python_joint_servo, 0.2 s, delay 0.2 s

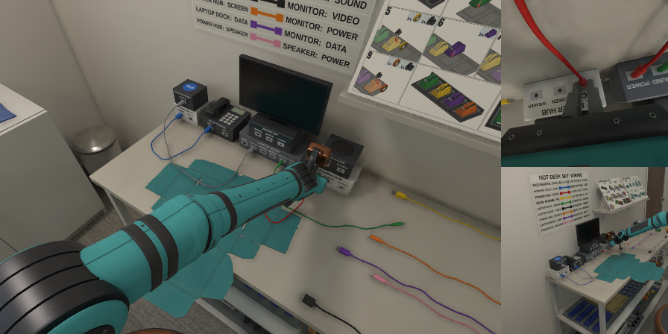R joints 1 5 113 31 14 -36, 834 17 858, 75 11 -65, -14 99 0, 11. Camera 226 -213 1555, 53 43 -73, 65 -76 3
arm.servo_j([0.014, 0.092, 1.977, 0.534, 0.244, -0.621])
arm.gripper.move(0.011)

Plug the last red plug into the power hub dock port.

arm.servo_j([0.013, 0.089, 1.981, 0.556, 0.235, -0.642])
arm.gripper.move(0.026)
